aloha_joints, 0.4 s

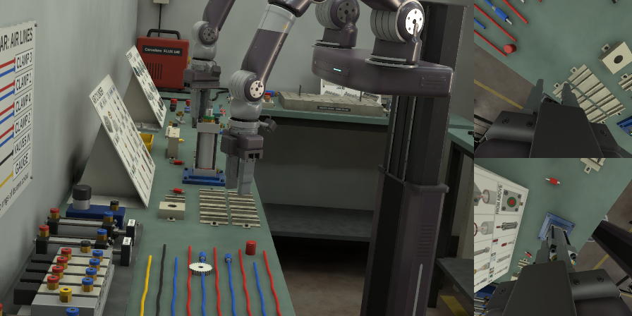R joints -5 37 36 84 -1 24 73, 460 -155 184, 0 0 -100, -92 -38 0, 17. L joints 20 56 29 70 0 25 -1, 473 338 111, 0 0 -100, 34 -94 0, 39. Torso joints 925. Base. Camera 930 1868 543, -27 -93 -22, -96 26 9
[0.350, 0.973, 0.510, 1.228, 0.008, 0.429, -0.010, 0.41, -0.086, 0.639, 0.620, 1.461, -0.011, 0.419, 1.277, 0.18, 0.925, 0.000, 0.000, 0.000]

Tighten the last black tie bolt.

[0.350, 0.973, 0.510, 1.228, 0.008, 0.429, -0.010, 0.41, -0.100, 0.660, 0.602, 1.438, -0.005, 0.444, 0.375, 0.18, 0.925, 0.000, 0.000, 0.000]
